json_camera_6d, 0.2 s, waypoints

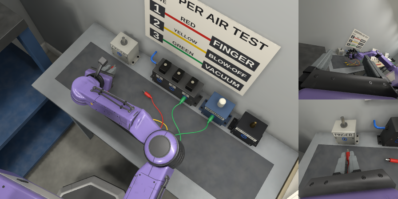R -148 -113 1057, 29 -41 86, 93 34 -15, 13. L -631 -143 757, 93 -32 20, 37 70 -61, 94. Camera 1010, 0 -38 -93
{"right": {"position": [-0.148, -0.113, 1.057], "rotation": [0.232, -0.845, -0.481, 0.929, 0.340, -0.148], "gripper": 0.013}, "left": {"position": [-0.631, -0.143, 0.757], "rotation": [-0.053, -0.640, -0.766, 0.373, 0.699, -0.610], "gripper": 0.094}}

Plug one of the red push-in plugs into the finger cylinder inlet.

{"right": {"position": [-0.163, -0.130, 1.068], "rotation": [0.308, -0.763, -0.568, 0.846, 0.493, -0.204], "gripper": 0.000}, "left": {"position": [-0.631, -0.143, 0.757], "rotation": [-0.052, -0.641, -0.766, 0.372, 0.699, -0.610], "gripper": 0.094}}
